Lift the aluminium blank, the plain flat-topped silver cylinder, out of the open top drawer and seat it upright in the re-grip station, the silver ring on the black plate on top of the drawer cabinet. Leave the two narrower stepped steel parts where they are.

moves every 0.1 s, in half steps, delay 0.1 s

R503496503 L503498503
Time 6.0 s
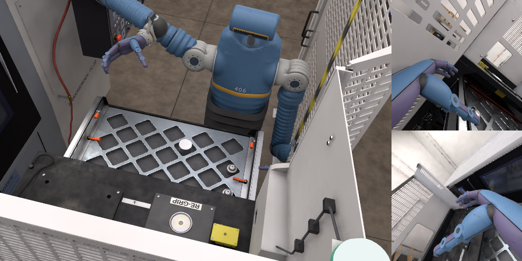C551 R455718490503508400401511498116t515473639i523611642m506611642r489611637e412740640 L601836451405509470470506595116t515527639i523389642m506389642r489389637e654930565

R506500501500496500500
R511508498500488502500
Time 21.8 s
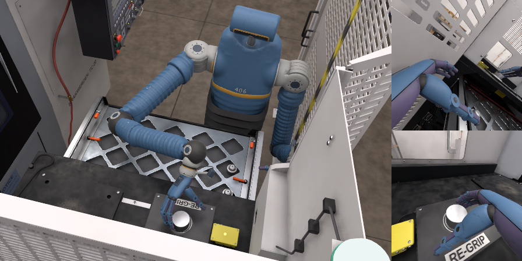C551 R515807393530581449415498447116t515473639i523611642m506611642r490612638e440821510 L601836451405510470470505595116t515527639i523389642m506389642r489389637e654930565

R496474501
R490454506e503484495
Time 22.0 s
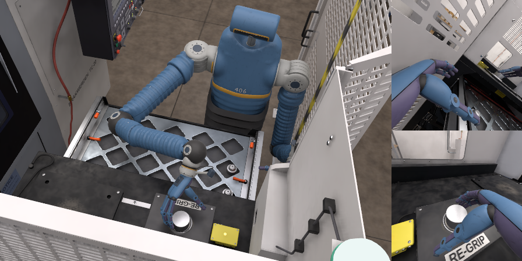C551 R515806393530581449415498447116t515473639i523611642m506611642r490612638e440820509 L601836451405510470470505595116t515527639i523389642m506389642r489389637e654930565

R486436515e498478498
R481418531e489462504
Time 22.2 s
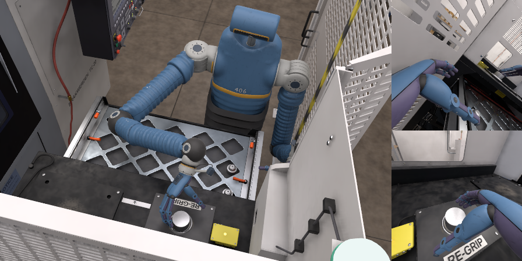C551 R513802393530581449415498447116t515473639i523611642m506611642r490612638e440818509 L601836451405510470470505595116t515527639i523389642m506389642r489389637e654930565

R475412542e467432521
R470412551e461432528
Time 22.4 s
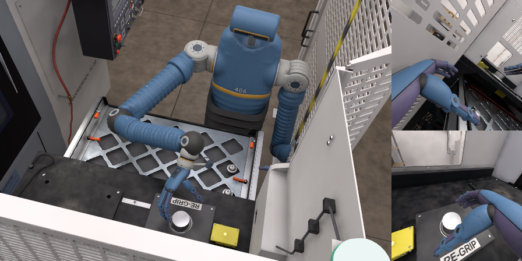C551 R511794396530581449415498447116t515473639i523611642m506611642r490612638e439815510 L601836451405510470470505595116t515527639i523389642m506389642r489389637e654930565

R472422553
R480448543
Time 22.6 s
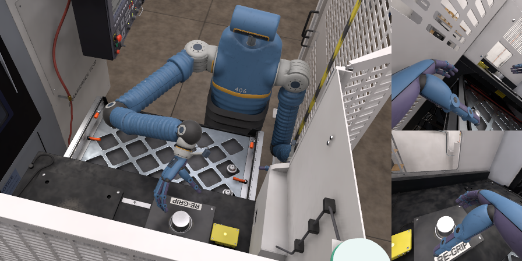C551 R508785401530580448415497447116t515473639i523611642m506611642r490612638e434806513 L601836451405510470470506595116t515527639i523389642m506389642r489389637e654929566

R488466526
R495482513
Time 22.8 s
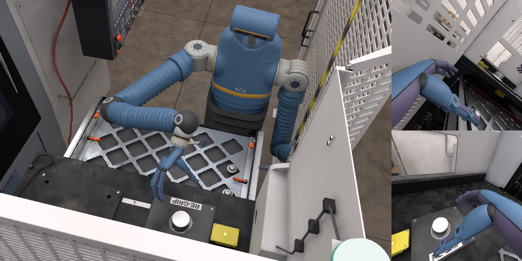C551 R506779406530580448415498447116t515473639i523611642m506611642r490612638e432803515 L601836451405510469470506595116t515527639i523389642m506389642r489389637e654930566

hold
hold
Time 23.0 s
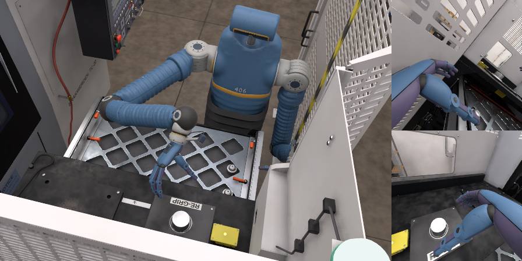C551 R505777407530580449415498447116t515473639i523611642m506611642r490612638e431802515 L601836451405510470470505595116t515527639i523389642m506389642r489389637e654930565

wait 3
R506496501
hold
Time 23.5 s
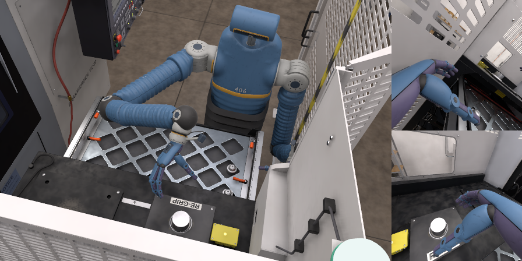C551 R505777407530580449415498447116t515473639i523611642m506611642r490612638e431802515 L601836451405510470470505595116t515527639i523389642m506389642r489389637e654930565

hold
hold
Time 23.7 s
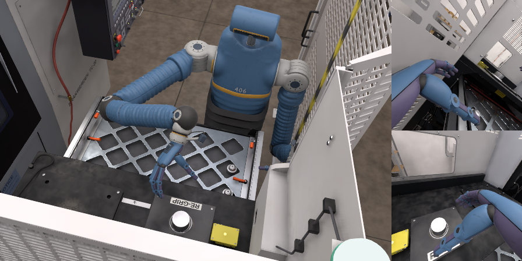C551 R505777407530581449415498447116t515473639i523611642m506611642r490612638e432802515 L601836451405510470470505595116t515527639i523389642m506389642r489389637e654930565

hold
hold
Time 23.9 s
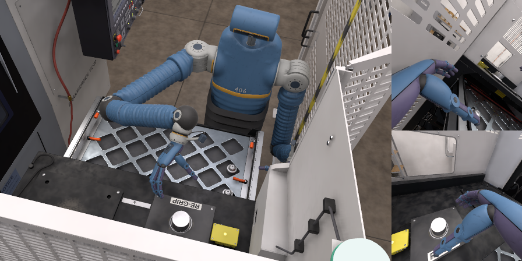C551 R505777407530581449415498447116t515473639i523611642m506611642r490612638e432802515 L601836451405510470470505595116t515527639i523389642m506389642r489389637e654930565

hold
hold
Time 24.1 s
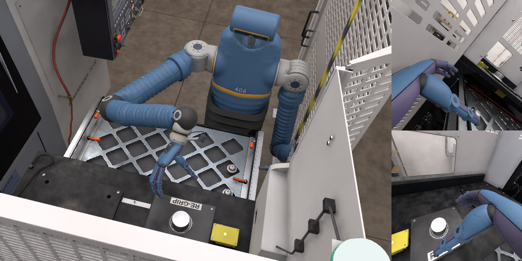C551 R505777407530581449415498447116t515473639i523611642m506611642r490612638e432802515 L601836451405510470470505595116t515527639i523389642m506389642r489389637e654930566

hold
hold
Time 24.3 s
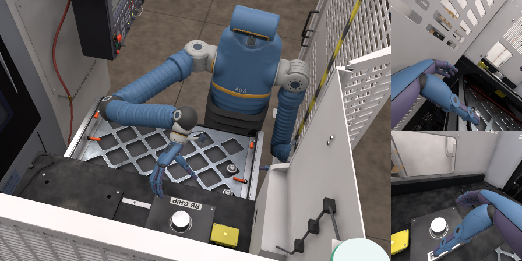C551 R505777407530581449415498447116t515473639i523611642m506611642r490612638e432802515 L601836451405510470470505595116t515527639i523389642m506389642r489389637e654930566

hold
hold
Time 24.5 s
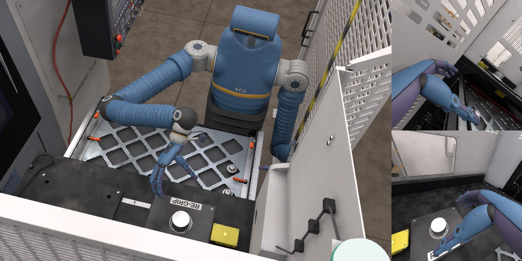C551 R505777407530581449415498447116t515473639i523611642m506611642r490612638e432802515 L601836451405510470470505595116t515527639i523389642m506389642r489389637e654930566

done
